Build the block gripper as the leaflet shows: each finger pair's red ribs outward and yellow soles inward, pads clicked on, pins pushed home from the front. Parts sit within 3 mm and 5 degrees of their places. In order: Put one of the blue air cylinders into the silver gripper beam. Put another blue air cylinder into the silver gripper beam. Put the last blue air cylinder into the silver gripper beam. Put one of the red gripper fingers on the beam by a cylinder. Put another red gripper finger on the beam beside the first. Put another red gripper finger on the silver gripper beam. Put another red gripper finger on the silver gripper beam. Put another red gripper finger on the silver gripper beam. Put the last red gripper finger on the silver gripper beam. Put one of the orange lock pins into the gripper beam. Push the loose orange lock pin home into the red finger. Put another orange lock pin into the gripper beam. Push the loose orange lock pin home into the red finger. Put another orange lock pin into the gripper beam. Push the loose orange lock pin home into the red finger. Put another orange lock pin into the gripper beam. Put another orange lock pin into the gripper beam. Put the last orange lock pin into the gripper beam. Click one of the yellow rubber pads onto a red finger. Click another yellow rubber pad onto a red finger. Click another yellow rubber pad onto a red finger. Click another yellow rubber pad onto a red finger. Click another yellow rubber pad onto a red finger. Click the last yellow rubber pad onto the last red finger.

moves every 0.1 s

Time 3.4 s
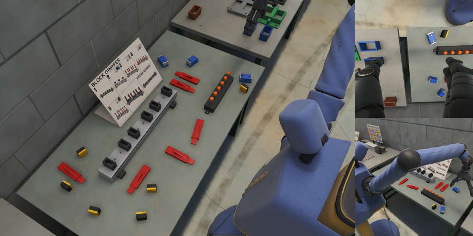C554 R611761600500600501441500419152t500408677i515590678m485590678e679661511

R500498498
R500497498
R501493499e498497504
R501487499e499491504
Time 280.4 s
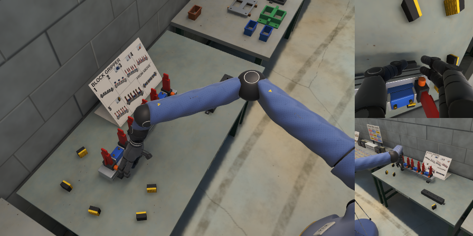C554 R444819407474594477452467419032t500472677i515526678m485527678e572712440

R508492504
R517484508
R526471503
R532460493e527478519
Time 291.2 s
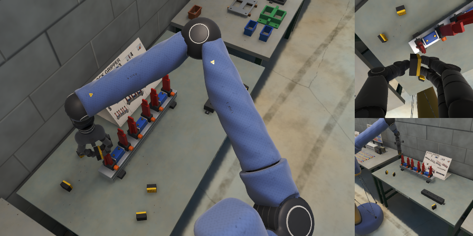C554 R417770404499600500587501549019t500481676i515522677m485522678e517641423

R507497524500457500500
R506501521500463500500
R505504515500474501500e506508508
R503503507500485501500e505514511
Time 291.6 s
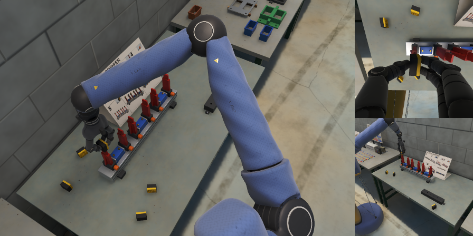C554 R420771413499600499554501584019t500481676i515522677m485522678e521640424

R501501503501494500500e501510506
hold
R500499497
R500498497500500500500
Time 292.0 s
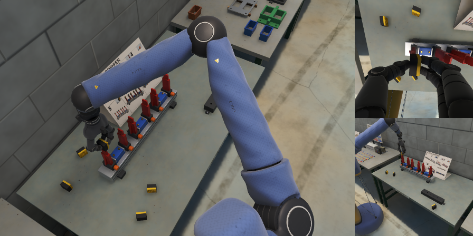C554 R420772413499600500551501586019t500481676i515522677m485522678e522642425

hold
R501499499
hold
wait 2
R500500498
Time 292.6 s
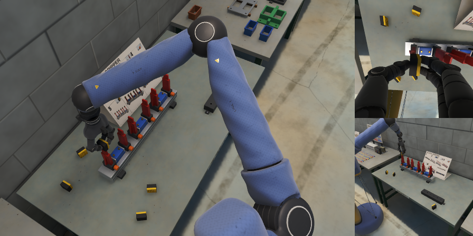C554 R420772413499600500551501586019t500481676i515522677m485522678e522642425

R500502499501499499500
R500504499502499499500
R499505498502499499500
R499505497
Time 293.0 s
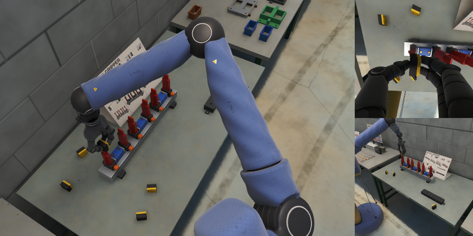C554 R420774413500600502550499587019t500481676i515522677m485522678e520642424

R500504498501500500500
R501504499
R500503499
R500501498
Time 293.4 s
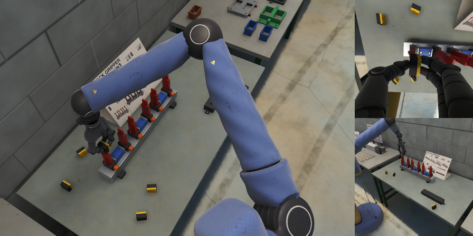C554 R420776413500600502550498587019t500481676i515522677m485522678e519644425

hold
hold
hold
R500503499
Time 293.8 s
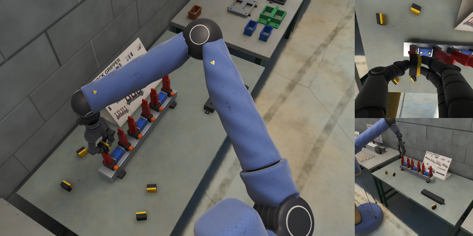C554 R420777413500600502550498587019t500481676i515522677m485522678e519644425

R500508499
R500513498
R500516498
R500514499t500526488i500478491m500478491
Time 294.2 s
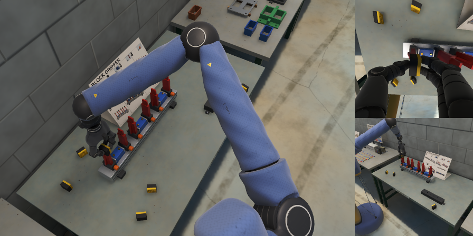C554 R420783413500600502550498587019t500481676i515523677m485522678e517647426

R500509499
R500505498
hold
R500504499
R500502499
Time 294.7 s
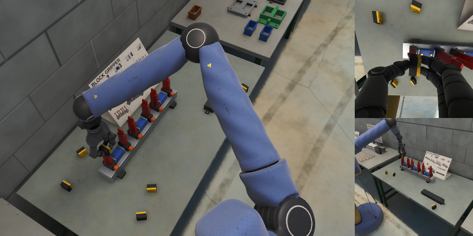C554 R420784413500600503550498587019t500481676i515522677m485522677e517648426

R500500499
R500498498
R500496498
R500495498
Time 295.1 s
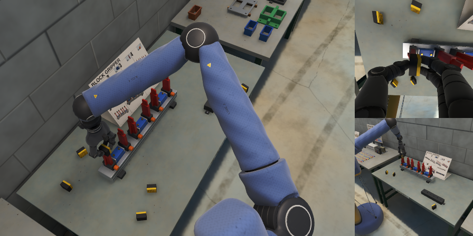C554 R420784413500600502550498587019t500480676i515522677m485522677e517648426

hold
hold
hold
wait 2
R500498499t500514495i500489497m500489497
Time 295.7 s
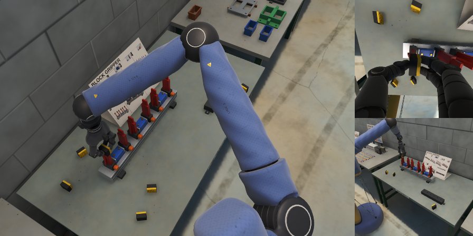C554 R420783413500600502550498587020t500480676i515522677m485522677e517648426

Rt500501500i500499500m500499500
Rt500499500i500501500m500501500
R500498498t500498499i500502499m500502499
Rt500497499i500503499m500503499
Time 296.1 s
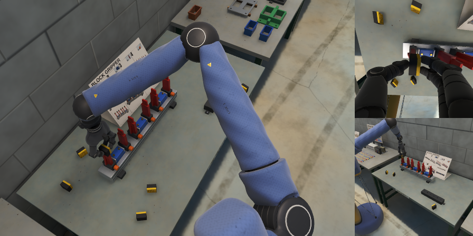C554 R420783413500600502550498587025t500477676i515525677m485524678e517648426

Rt500491500i500508500m500507500
Rt500491500
Ri500503501m500504501
Rt500498500
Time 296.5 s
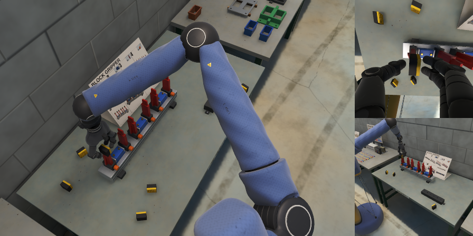C554 R420783413500600502550498587040t500468676i515530678m485531678e517648426

hold
R500498499t500495500i500504500m500504500
R500490498500501500500t500493500i500507500m500506500e500495498
R498479498500504500500
R491464495500515501500
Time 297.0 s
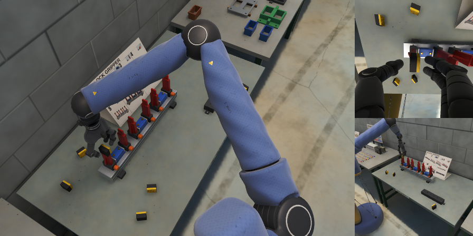C554 R419777413500600502555498583052t500462676i515536678m485536678e518645425

R484454492500527501500
R478456490500538500500
R473464488500544500500e482498489
R471478488500546500500e477506490
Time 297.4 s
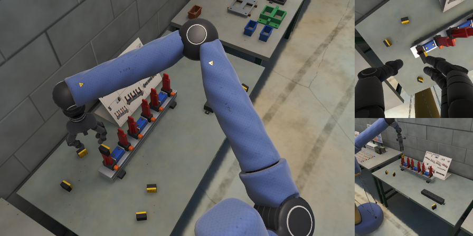C554 R409759409499600502593500538053t500461676i515537678m485537678e515641421

R472491488501547500500e475515494
R473500488501547501500e473520496
R473506487501547501500e473522496
R473518487500547501500e470530497
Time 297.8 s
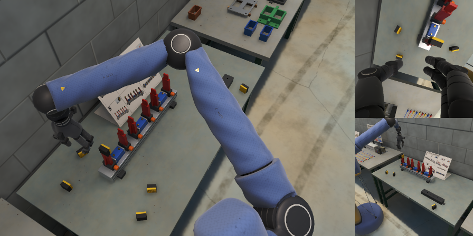C554 R396761404500600502594501467053t500461676i515537678m485537678e504648419

R473530487500547501500e469538498
R473539487500547501500e467543497
R473543488501547501500
R473544487501546501500
